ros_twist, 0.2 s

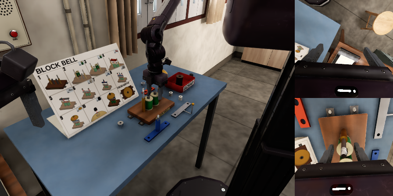R 372 -166 893, 0 0 -100, -92 40 0, 55. L 451 441 1158, 0 0 -100, 0 100 0, 110. Base. Camera 180 572 1382, 25 -79 -56, -96 -29 0

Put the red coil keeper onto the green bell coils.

right_twist: {linear: {x: -0.005, y: 0.006, z: 0.062}, angular: {x: 0.00, y: 0.00, z: 0.00}}
right_gripper: {position: 0.055}
left_twist: {linear: {x: 0.000, y: 0.000, z: 0.000}, angular: {x: 0.00, y: 0.00, z: 0.00}}
left_gripper: {position: 0.110}
cmd_vel: {linear: {x: 0.000, y: 0.000}, angular: {z: 0.00}}
